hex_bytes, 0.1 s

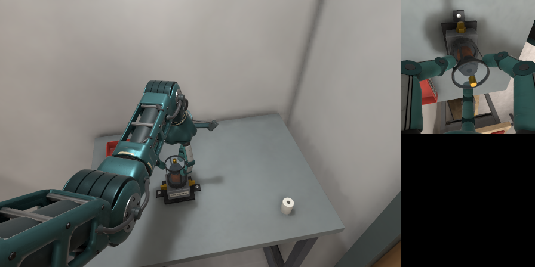R -74 590 474, -8 98 -19, -36 -21 -91, 48, tips 0 -30 150, 29 16 151, -30 17 152. Base. Camera 716, -1 71 71, 100 1 0

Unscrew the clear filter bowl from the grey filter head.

800800800800800800C5280074D84D90088D8A670088D8A7800800800
